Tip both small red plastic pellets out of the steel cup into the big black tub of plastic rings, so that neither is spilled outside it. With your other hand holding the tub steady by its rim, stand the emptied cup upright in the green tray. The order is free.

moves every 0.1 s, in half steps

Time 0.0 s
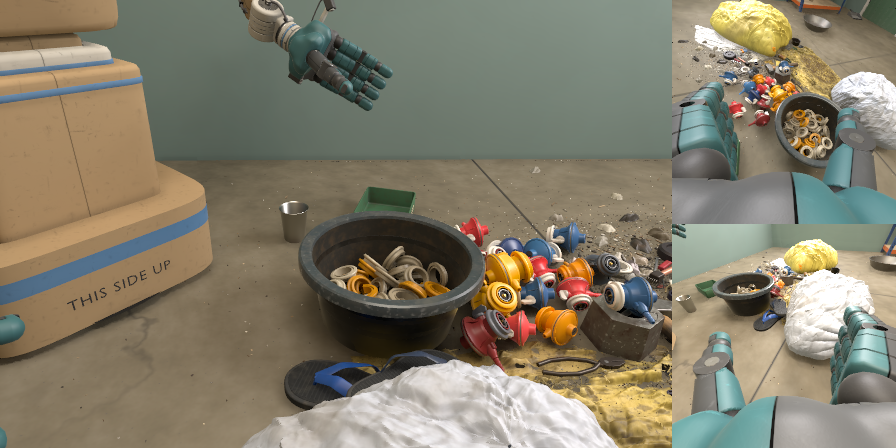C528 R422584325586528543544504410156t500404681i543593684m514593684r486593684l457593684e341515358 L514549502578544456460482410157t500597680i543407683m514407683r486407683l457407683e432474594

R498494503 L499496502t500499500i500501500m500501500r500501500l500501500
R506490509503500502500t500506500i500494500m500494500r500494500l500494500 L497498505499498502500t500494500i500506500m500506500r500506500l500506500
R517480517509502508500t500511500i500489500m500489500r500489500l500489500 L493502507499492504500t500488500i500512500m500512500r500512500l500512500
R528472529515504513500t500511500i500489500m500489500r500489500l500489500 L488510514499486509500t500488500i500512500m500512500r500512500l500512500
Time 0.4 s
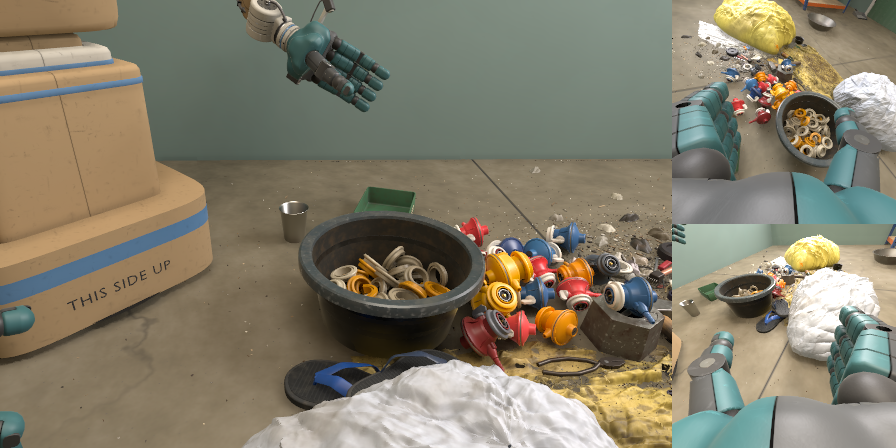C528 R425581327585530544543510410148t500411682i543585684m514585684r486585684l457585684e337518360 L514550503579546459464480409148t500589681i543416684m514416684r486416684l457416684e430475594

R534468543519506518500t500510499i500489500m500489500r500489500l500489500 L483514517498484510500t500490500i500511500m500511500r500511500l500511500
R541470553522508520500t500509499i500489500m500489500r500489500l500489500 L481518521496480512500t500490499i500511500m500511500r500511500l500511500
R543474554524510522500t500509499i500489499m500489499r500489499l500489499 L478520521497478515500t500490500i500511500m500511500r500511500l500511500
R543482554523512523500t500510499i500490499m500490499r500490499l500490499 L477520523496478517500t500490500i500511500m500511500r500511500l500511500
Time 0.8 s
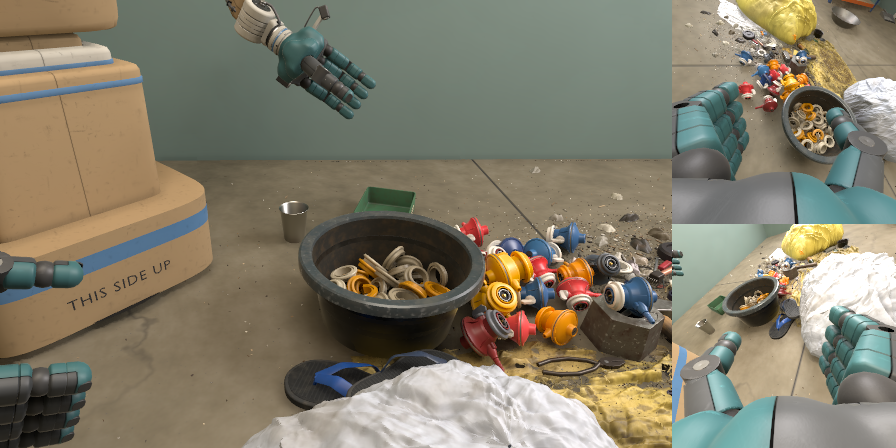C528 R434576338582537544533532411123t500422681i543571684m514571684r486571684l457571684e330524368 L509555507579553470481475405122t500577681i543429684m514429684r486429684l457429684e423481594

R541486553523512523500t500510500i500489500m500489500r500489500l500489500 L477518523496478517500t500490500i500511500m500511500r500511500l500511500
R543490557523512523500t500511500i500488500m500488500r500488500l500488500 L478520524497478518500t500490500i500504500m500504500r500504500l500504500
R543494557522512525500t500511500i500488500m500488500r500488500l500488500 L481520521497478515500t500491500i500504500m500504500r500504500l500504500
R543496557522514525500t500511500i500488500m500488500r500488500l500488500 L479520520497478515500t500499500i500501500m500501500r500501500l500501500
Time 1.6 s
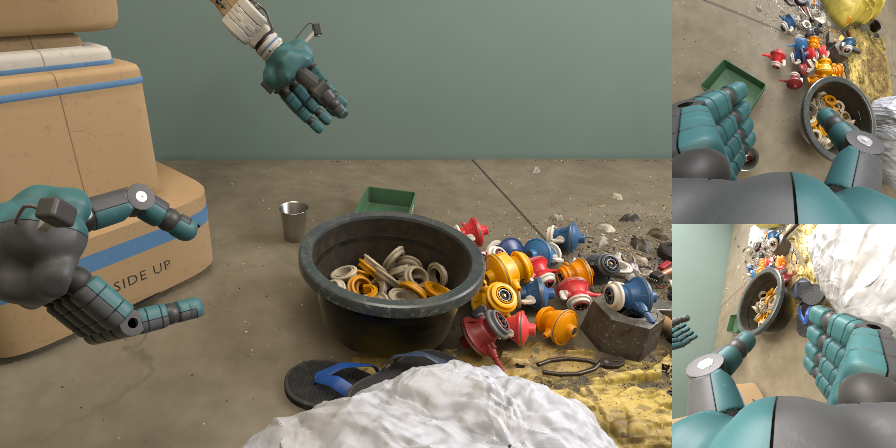C528 R454575365573553543495567426072t500445681i543543684m514543684r486543684l457543684e339532384 L499566517571570493521469407098t500563681i543440684m514440684r486440684l457440684e414491590

R542496566522512525500t500511500i500495500m500495500r500495500l500495500 L477524516499476516500t500498500i500501500m500501500r500501500l500501500
R541494563522512525500t500511500 L475524514499478516500t500504500i500498500m500498500r500498500l500498500
R541492563521514526500t500505499i500496499m500496499r500496499l500496499 L474526513499478516500t500507500
R540494562521514526500t500502500i500498500m500498500r500498500l500498500 L474526513500476514500
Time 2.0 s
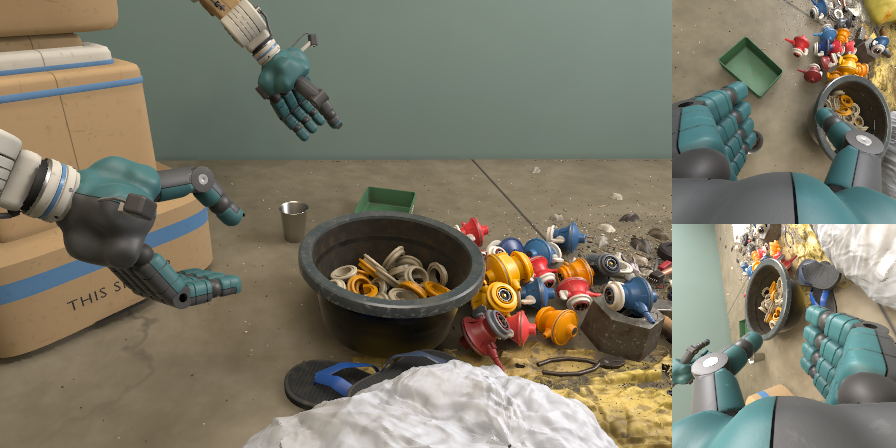C528 R463575377567559545476574437060t500454681i543540683m514540683r486540683l457540683e349534393 L494572519563577502538471412096t500562681i543440684m514440684r486440684l457440684e411498586

R539496559522512525500t500502500 L473526511500476514500
R539498559522512525500t500510499i500496500m500496500r500496500l500496500 L472530509501476516500
R539500559521514526500t500503500i500501500m500501500r500501500l500501500 L471532507502478514500
R539502559521514526500t500505499i500499500m500499500r500499500l500499500 L469532505504478515500
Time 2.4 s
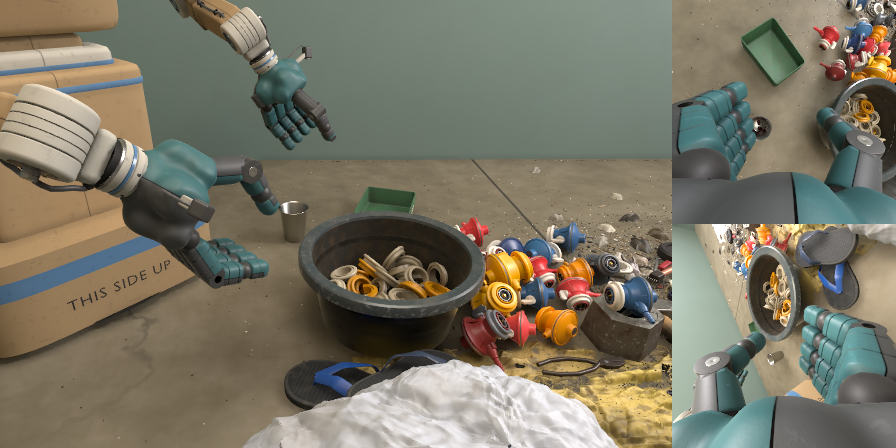C528 R473576393558565549453576456054t500458680i543538683m514538683r486538683l457538683e361533400 L487581522552584514558478422099t500563681i543439684m514439684r486439684l457439684e406507580

R538504558522512525500t500499500i500502500m500502500r500502500l500502500 L469532503504476515500
R536510557522512525500i500501500m500501500r500501500l500501500 L467536499504476515500
R537514555521512526500 L464538499504478515500
R535516551519512525500 L465536498506480516500
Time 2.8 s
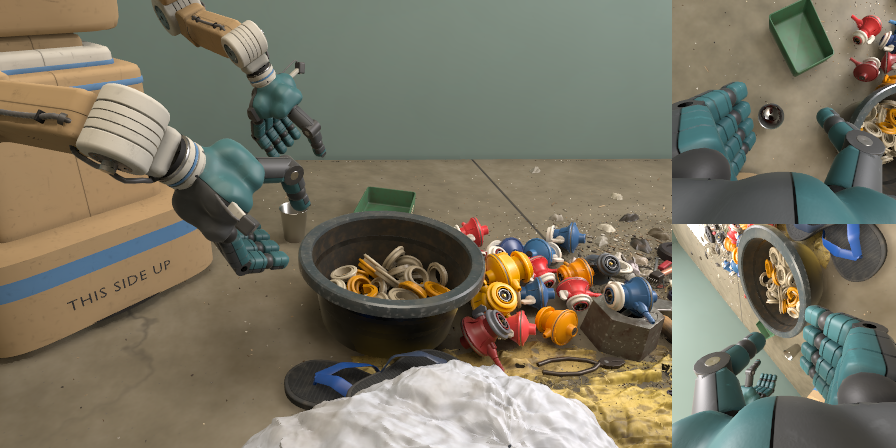C528 R481579405549567556434571474055t500458680i543539683m514539683r486539683l457539683e373529404 L479590522538589525573488432099t500564681i543439684m514439684r486439684l457439684e402517570

R530516548518512523500 L466534496507480515500
R521516539515512517500 L470530494506484512500
R515514530511510515500 L475524494506488509500
R511508522508508510500 L481516496505490506500
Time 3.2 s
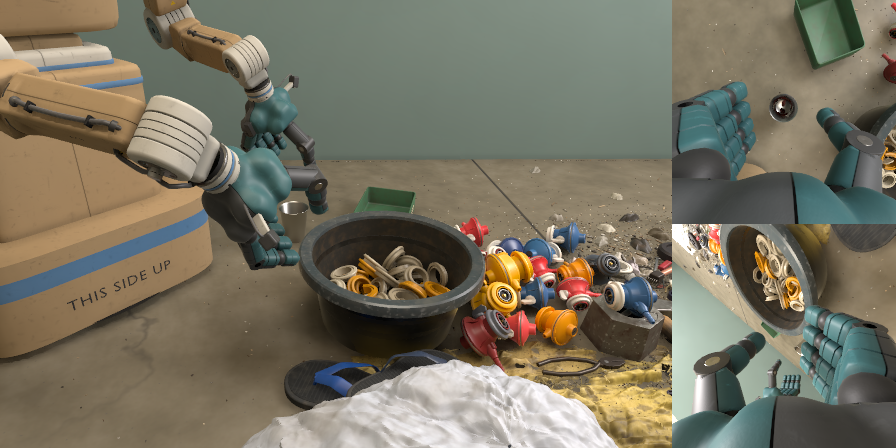C528 R486584414545567559423563487055t500458680i543539683m514539683r486539683l457539683e380525405 L473597520527591533581498441099t500564681i543439684m514439684r486439684l457439684e399524560

R507504515505504506500 L487510498504494505500
R503502507502502504500 L491506499
hold
R499496502 L497496500500498500500
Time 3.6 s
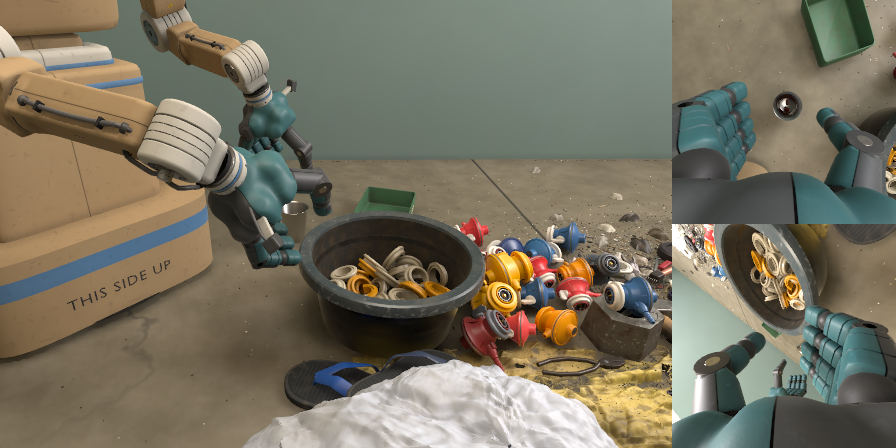C528 R487585415544567559421561489055t500458680i543539683m514539683r486539683l457539683e382524406 L472598520524591534582500442099t500564681i543439684m514439684r486439684l457439684e398525557

L500496500
hold
hold
hold
R496492499 L499494502
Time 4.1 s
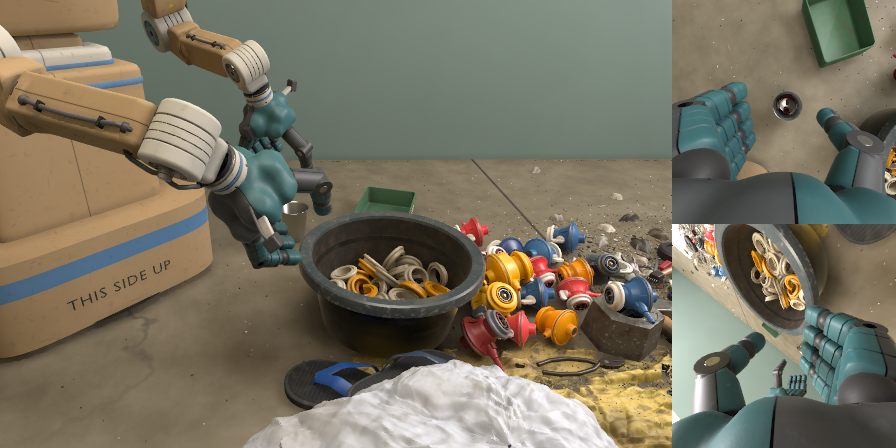C528 R487584415544567559421561489055t500458680i543539683m514539683r486539683l457539683e382524406 L472598520524591535582500443099t500564681i543439684m514439684r486439684l457439684e398525557

hold
hold
L498496499
hold
hold
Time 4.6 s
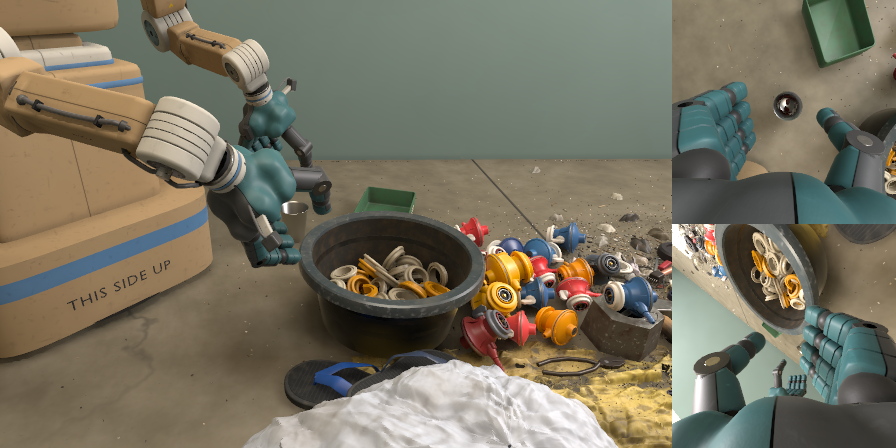C528 R486584415544567559422561489055t500458680i543539683m514539683r486539683l457539683e382524406 L471598520524591535582500443099t500564681i543439684m514439684r486439684l457439684e398525557

R497508500502500501500e503508495 L499508502e506510499
R496528502e503530495 L496524502502500501500e507522500
R495546504502500501500e502548497 L496538502e508534499
R498550503e502552497 L499546502e507538497
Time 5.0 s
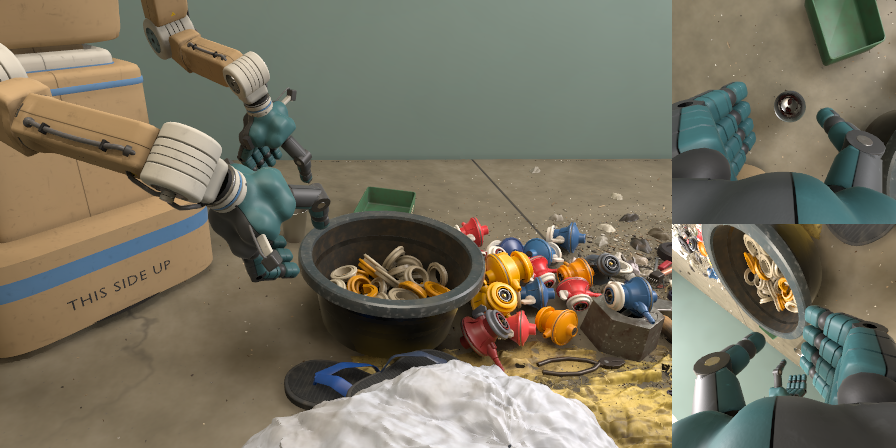C528 R486592416543567560421560490055t500458680i543539683m514539683r486539683l457539683e382530406 L471605521523591535582501443099t500564681i543439684m514439684r486439684l457439684e399529557

R499548502e502550497 L499548502e507536497
R500538500e502548497 L500540500e507534500
R500530497e502548497 L501534498e510532502
R501524498e501548498 L502530497e512532504
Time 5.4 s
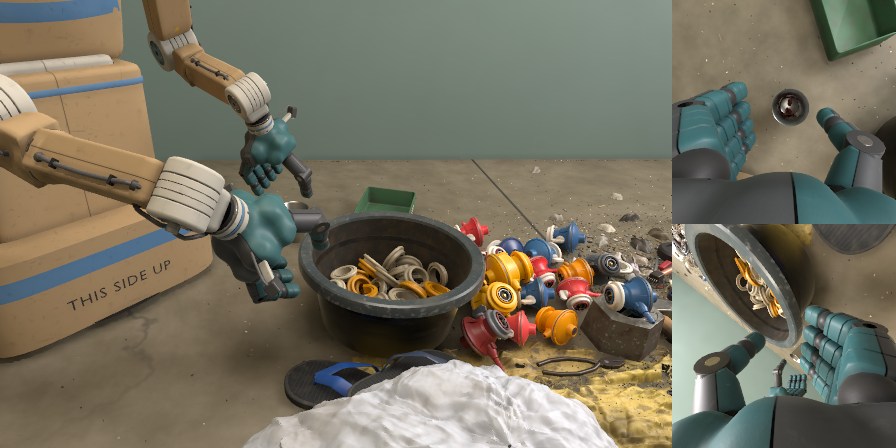C528 R486602415543567560421560490055t500458680i543539683m514539683r486539683l457539683e382542406 L471615521523591535582501443099t500564681i543439684m514439684r486439684l457439684e400537558

R501514498500500497500e502546501 L503518495498500499500e514528508
R504498498500500497500
R501492498 L501496498
hold
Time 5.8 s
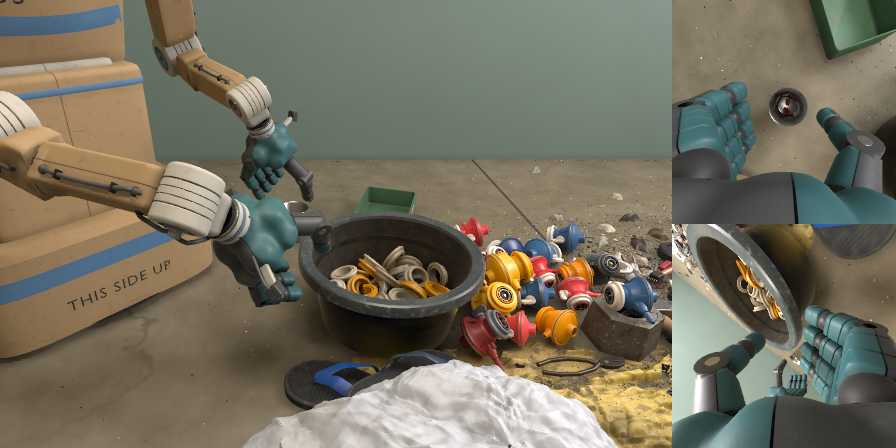C528 R487602415544567560422561489055t500458680i543539683m514539683r486539683l457539683e381548407 L472616520524591535582500443099t500564681i543439684m514439684r486439684l457439684e402540559

hold
hold
R501512508t500504500i500496500m500496500r500496500l500496500 L505514503t500497500i500504500m500504500r500504500l500504500
R507528517t500505500i500495500m500495500r500495500l500495500 L508534506t500496500
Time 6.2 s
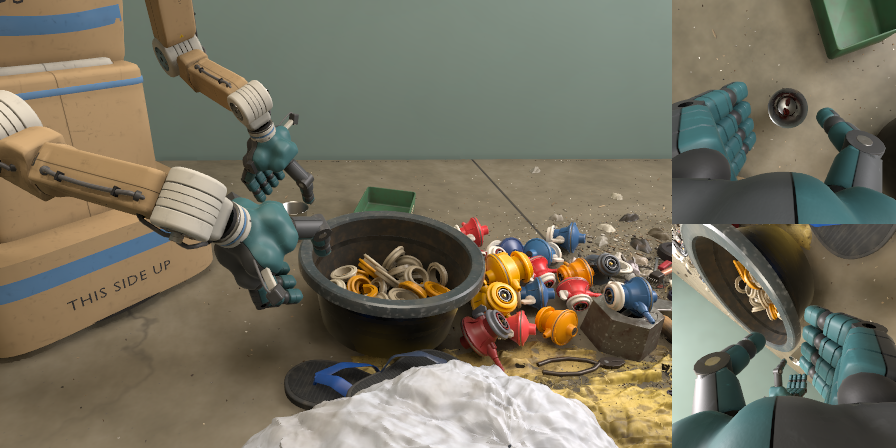C528 R487605416544567560421561489052t500459680i543537683m514537683r486537683l457537683e382547407 L473619521524591535582500443097t500563681i543441684m514441684r486441684l457441684e402540559

R513540524i500495500m500495500r500495500l500495500 L509552508i500504500m500504500r500504500l500504500
R518542527t500505500i500495500m500495500r500495500l500495500 L509560508500502497500t500496500i500504500m500504500r500504500l500504500
R517538529t500505500i500495500m500495500r500495500l500495500 L507556507t500496500i500504500m500504500r500504500l500504500
R514528525t500505500i500495500m500495500r500495500l500495500 L505544506t500496500i500505500m500505500r500505500l500505500
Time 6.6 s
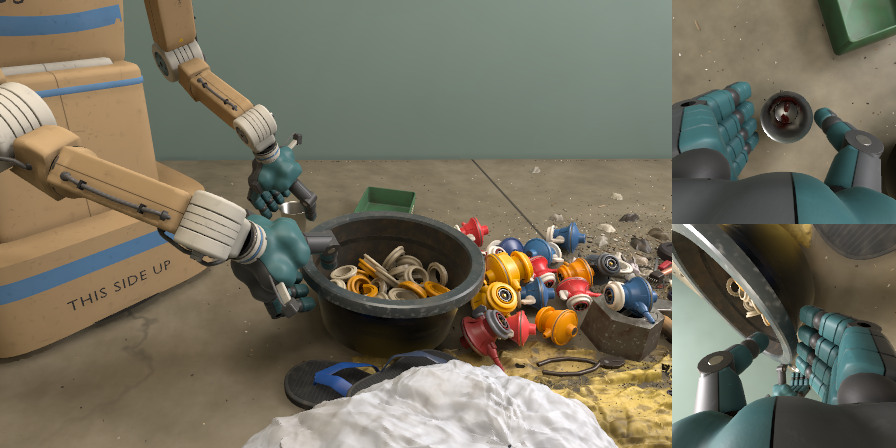C528 R491614422544567560422561489041t500464680i543531683m514531683r486531683l457531683e386545407 L474632522525590535582500442088t500559681i543445684m514445684r486445684l457445684e402543555

R512520518t500505500i500495500m500495500r500495500l500495500 L502532504t500496500i500505500m500505500r500505500l500505500
R508510513t500505500i500495500m500495500r500501500l500495500 L500520503t500496500i500505500m500505500r500505500l500505500
R504500508t500504500i500495500m500495500l500495500 L499506502500500500500t500496500i500505500m500505500r500505500l500505500
R500496503t500501500i500495500m500495500l500501500 L500498500t500496500i500505500m500505500r500505500l500505500
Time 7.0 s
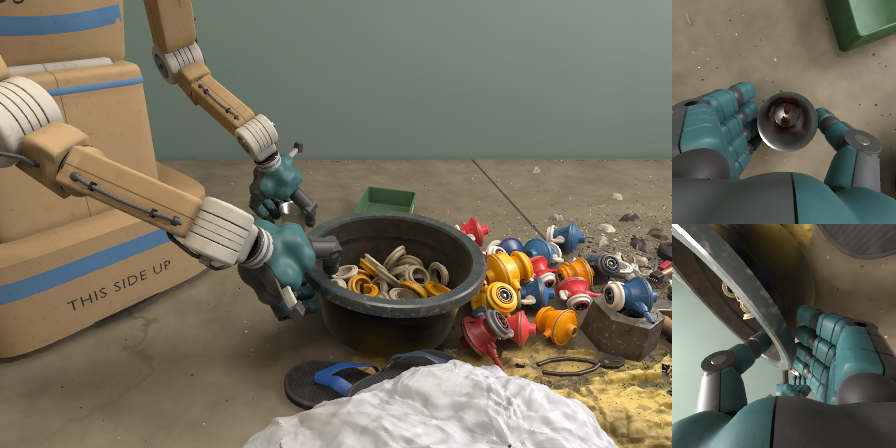C528 R492617424544567560422561489034t500468680i543528684m514528684r486528684l457528684e389543406 L474637523525590535582500442080t500556681i543450684m514450684r486450684l457450684e403544554

Rt500499500r500503500l500501500 Lt500496500i500505500m500505500r500505500l500505500
Ri500495500m500495500 Lt500496500i500505500m500505500r500505500l500505500
Lt500495500i500505500m500505500r500505500l500505500
Li500506500m500506500r500506500l500506500
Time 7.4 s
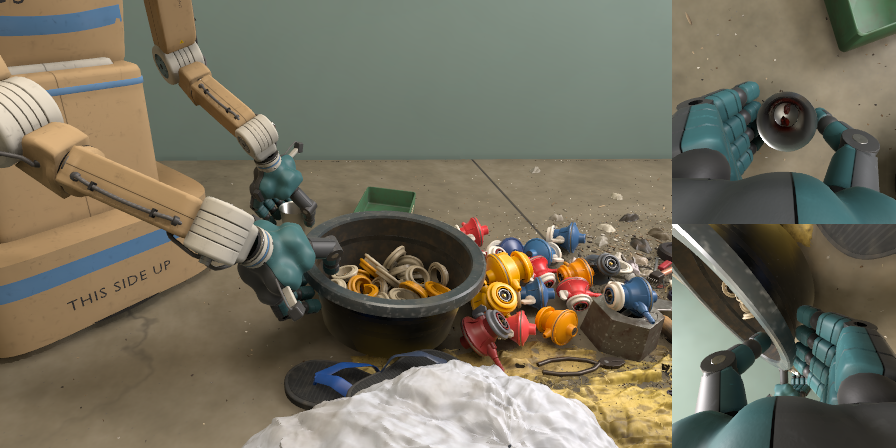C528 R492617424544567560421561489035t500467680i543528684m514528684r486528684l457528684e389543406 L475637523525591535582500442069t500551681i543457684m514457684r486457684l457457684e403544554

Ri500495500m500495500 Lt500495500i500506500m500506500r500506500l500506500
Rt500502500i500499500m500499500r500499500l500499500 Lt500495500i500506500m500506500r500506500l500506500
Rt500509498i500496499m500496499r500496499l500496499 Lt500495500i500506500m500506500r500506500l500506500
Rt500514496i500494498m500494498r500494498l500494498 Lt500500499i500506499m500501499r500501499l500506499
Rt500515495i500493498m500493498r500493498l500493498 Li500506499l500506499
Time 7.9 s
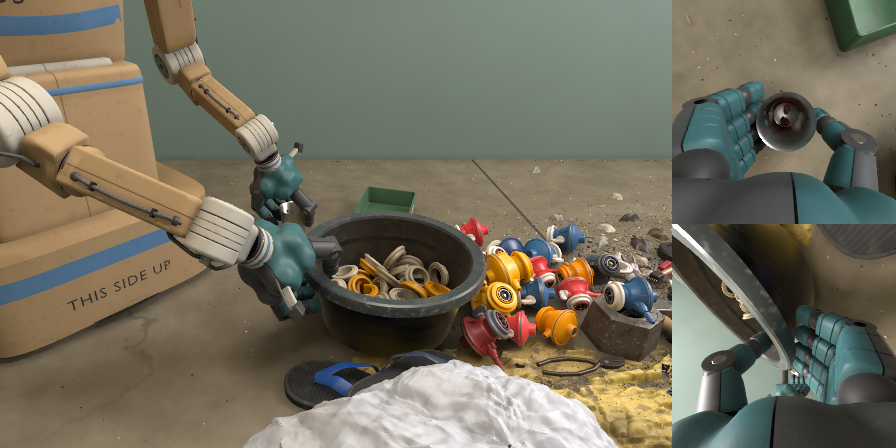C528 R492617424543567560422561489032t500469680i543527683m514527683r486527683l457527683e389543406 L475637523525591535582500442061t500550681i543463684m514463684r486463684l457463684e403544554

Rt500515495i500493498m500493498r500492498l500492498 Li500506499l500506499
Lt500499500m500499500r500498500
Lt500499500i500505500l500505500
hold
R500496500 Lt500499500
Li500501500l500501500
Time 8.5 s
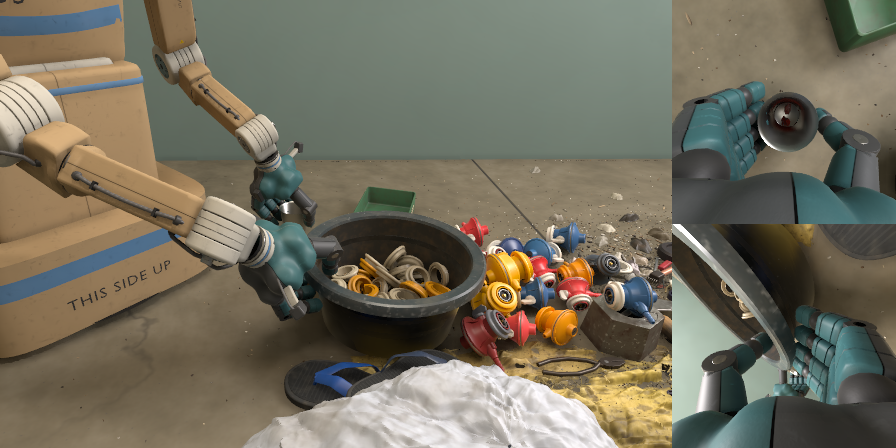C528 R492617424543567560422561488030t500470679i543526683m514526683r486526683l457526683e390542406 L475637523525591535582500442062t500552680i543464684m514464684r486464684l457464684e403544554

Lt500494499i500503499m500503499r500503499l500503499
Lt500488499i500505499m500505499r500505499l500505499
L500494500t500482497i500508498m500508498r500508498l500508498
L505478496498500499500
L510458490498498496500m500508499r500508499
L515434481l500508499
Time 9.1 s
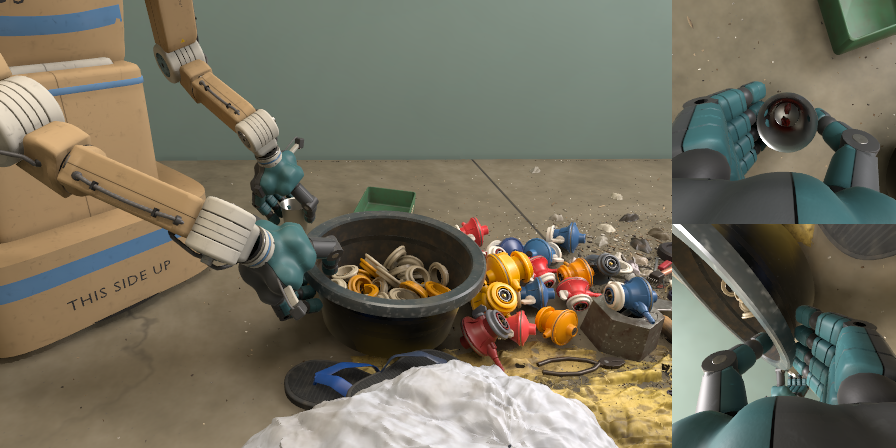C528 R492617424543567560422561488030t500470679i543526683m514526683r486526683l457526683e390542406 L476632522526591534582498443059t500549680i543465683m514465683r486465683l457465683e403543555

L520416475497498498500t500484498
L524408466497498498500
L526404459497498498500
L532406454497498498500
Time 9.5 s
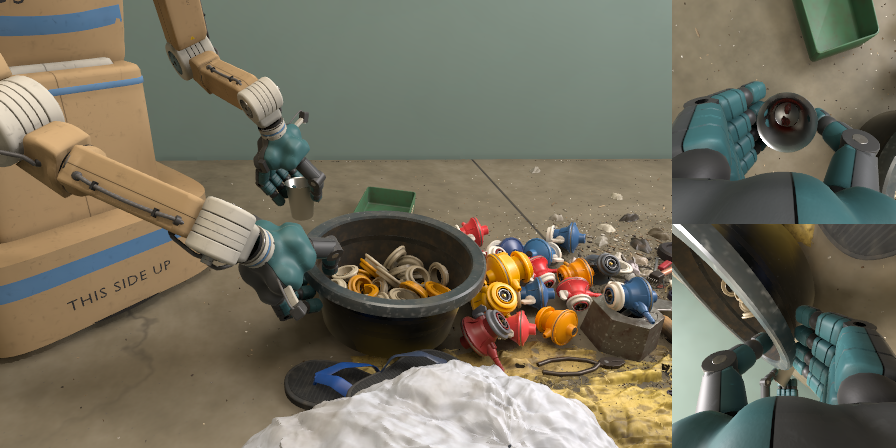C528 R492617424543567560422561488030t500470679i543526683m514526683r486526683l457526683e390542406 L481613514527591532583495444059t500549680i543465684m514465684r486465684l457465684e412542559

L538410449497498498500
L547418443495496494500
L553428442493496493500
L554440440490494490500
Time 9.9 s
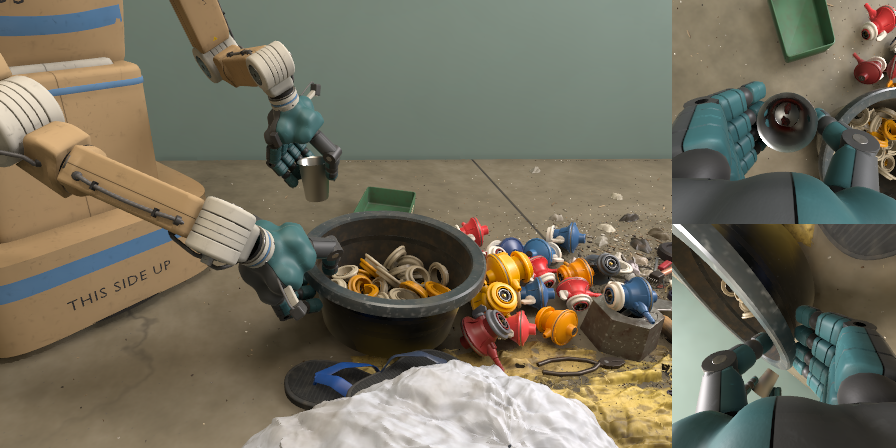C528 R492617424543567560422561488030t500470679i543526683m514526683r486526683l457526683e390542406 L491595502530591528584489446059t500549680i543465684m514465684r486465684l457465684e430542556

L552452443485494487500
L544466450485496487500
L537476457486496488500
L526484469488496489500
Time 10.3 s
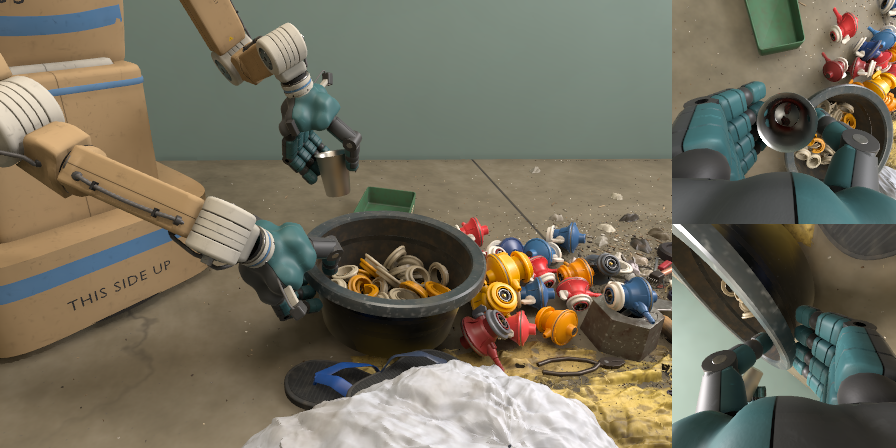C528 R492617424543567560422561488030t500470679i543526683m514526683r486526683l457526683e390542406 L501588491537591520585476452059t500549680i543465684m514465684r486465684l457465684e440542551

L517488480491498492500
L507492490
hold
hold
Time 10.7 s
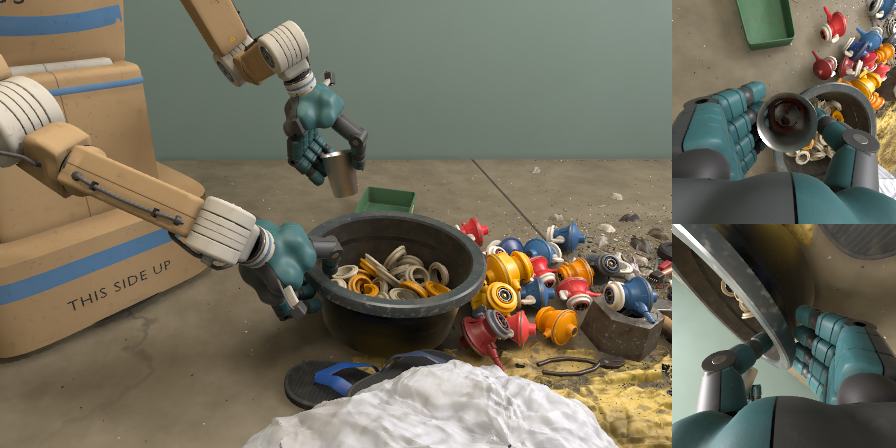C528 R492617424543567560422561488030t500470679i543526683m514526683r486526683l457526683e390542406 L504587488540590517584472454059t500549680i543465684m514465684r486465684l457465684e441543550

L507496490493498495500
L518496478487494494500
L523496470481488492500
L525496464475486490500
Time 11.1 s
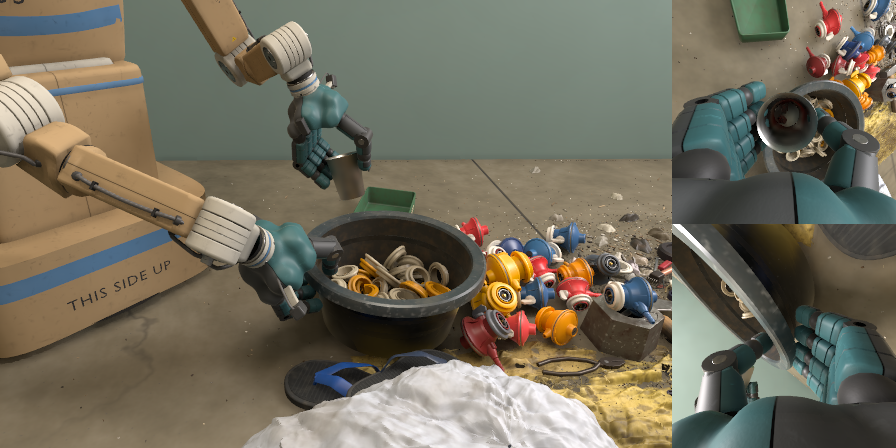C528 R492617424543567560422561488030t500470679i543526683m514526683r486526683l457526683e390542406 L507587484543590511585465461059t500549680i543465684m514465684r486465684l457465684e443543550

L526496462471484489500
L527496461469484488500
L530494460469484488500
L531494458469484488500
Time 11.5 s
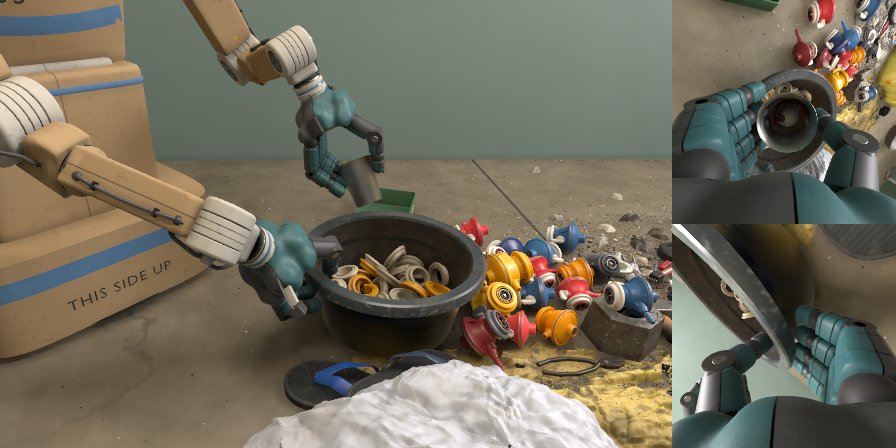C528 R492617424543567560422561488030t500470679i543526683m514526683r486526683l457526683e390542406 L514587475549587497585451482059t500549680i543465684m514465684r486465684l457465684e444542550

L534492458469484488500
L538490456468484487500
L541490455468486487500
L544490455469486488500
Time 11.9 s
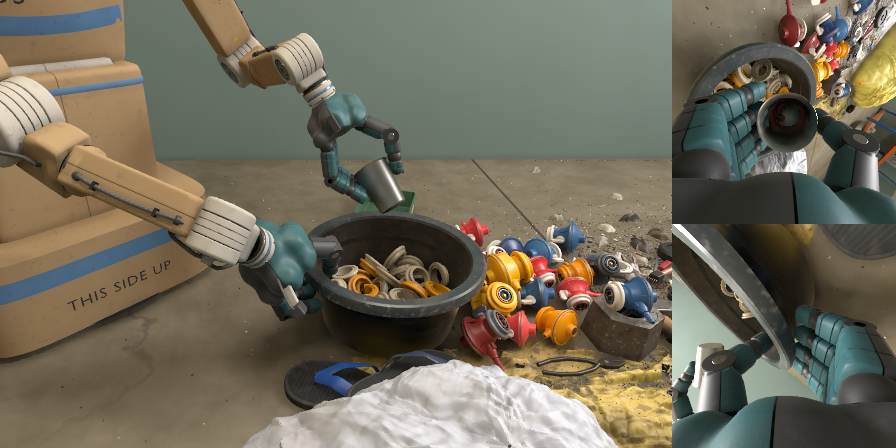C528 R492617424543567560422561488030t500470679i543526683m514526683r486526683l457526683e390542406 L521586466556581486582443502059t500549680i543465684m514465684r486465684l457465684e444543548

L545490453470484487500
L544490455469484485500
L540490457468484487500
L536490459469484488500
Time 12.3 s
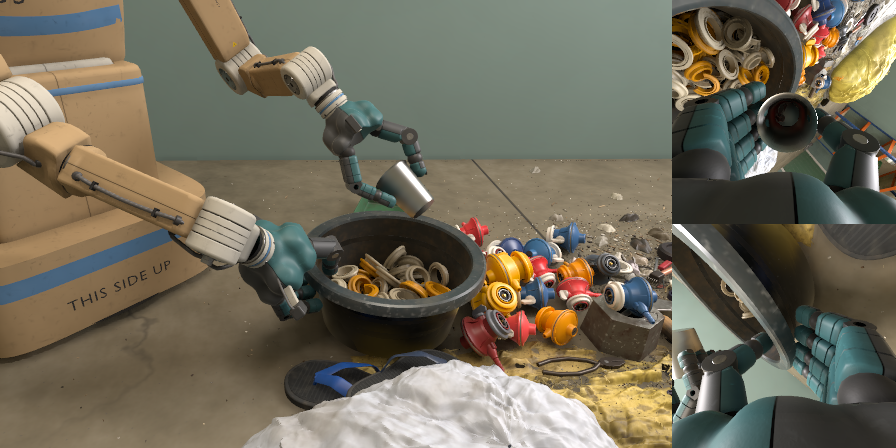C528 R492617424543567560422561488030t500470679i543526683m514526683r486526683l457526683e390542406 L533585455567570474574440529059t500549680i543465684m514465684r486465684l457465684e444546542

L531492463469484488500
L526494469468484490500
L523492474467484492500
L520492478468486490500
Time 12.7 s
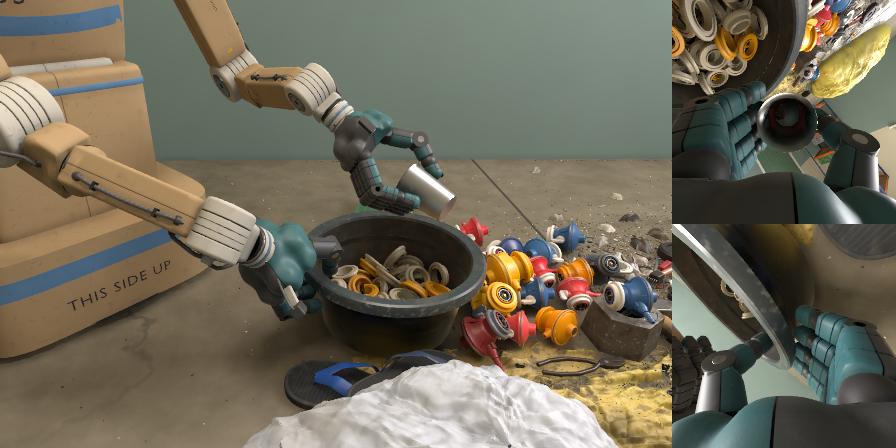C528 R492617424543567560422561488030t500470679i543526683m514526683r486526683l457526683e390542406 L539584447575558468565445552059t500549680i543465684m514465684r486465684l457465684e441550537

L518492481468486490500
L515492486468486490500
L512492489466486489500
L513492492466488489500
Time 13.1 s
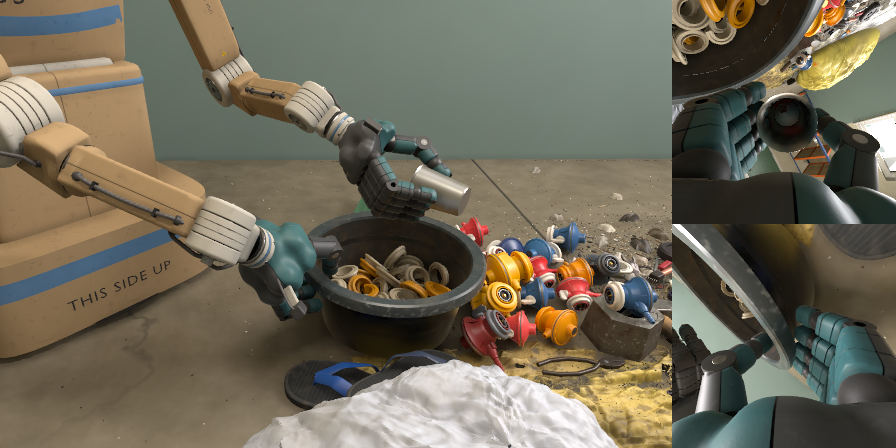C528 R492617424543567560422561488030t500470679i543526683m514526683r486526683l457526683e390542406 L543583443582544463555456571059t500549680i543465684m514465684r486465684l457465684e437552534

L511490495469488485500
L510488500469488481500
L509490501474490477500
L508492503481490475500
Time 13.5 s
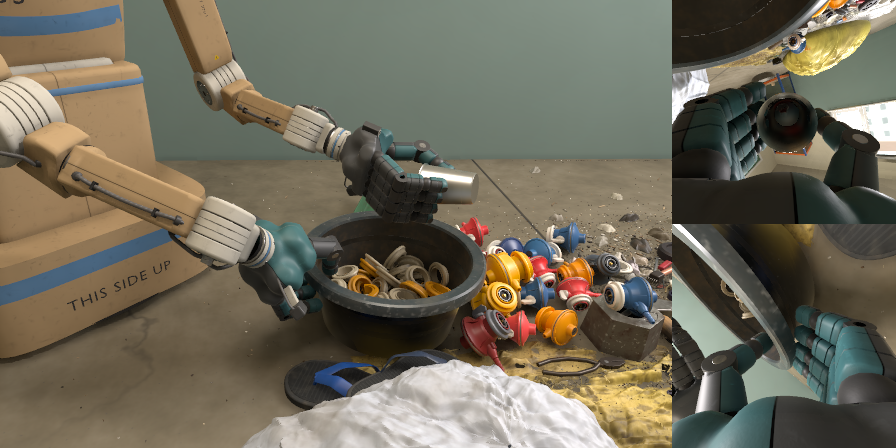C528 R492617424543567560422561488030t500470679i543526683m514526683r486526683l457526683e390542406 L546581443589524462544468584059t500549680i543465684m514465684r486465684l457465684e432554531

L504492501485490473500
L503490500487488474500
L497486498484490474500
L492482494480492476500
